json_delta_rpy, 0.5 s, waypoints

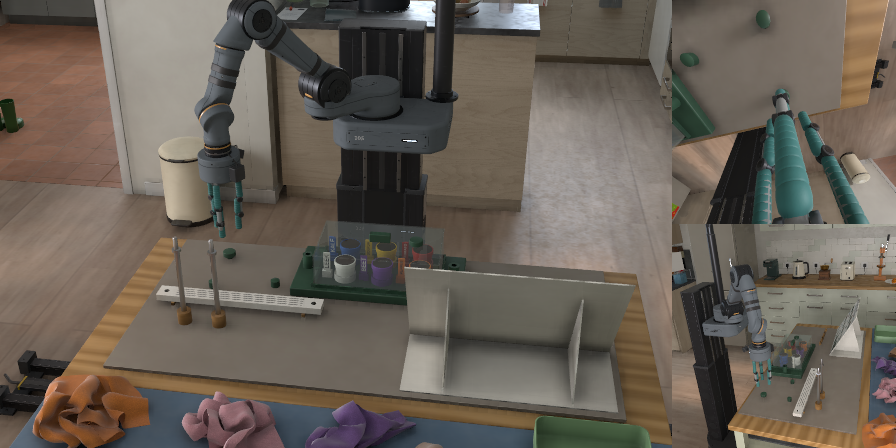R 408 -319 105, -1 1 -100, 50 -87 -1, 48. Base. Camera 2207 321 1141, -86 -17 -48, -19 98 -2

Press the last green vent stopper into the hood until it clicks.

{"arm": {"position": {"x": 0.9, "y": -2.1, "z": -32.5}, "rotation": {"roll": -0.6, "pitch": -0.4, "yaw": 0.0}}, "base": {"forward": 0.0, "left": -0.2, "turn_left": 0.0}}
